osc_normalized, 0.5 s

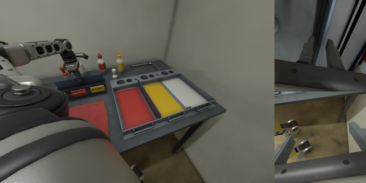R 378 -172 1046, 20 51 -84, 93 -36 0, 110. L 232 695 877, 0 0 -100, -48 -88 0, 24. Base. Head 42 42. Camera 102 56 1232, 55 50 -67, 67 -74 0

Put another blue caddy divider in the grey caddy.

[0.000, 0.000, 0.000, 0.000, 0.000, 0.000, -1.00, -0.002, 0.001, -0.069, 0.000, 0.000, 0.000, 0.76, 0.000, 0.000, 0.000, 0.000, 0.000]
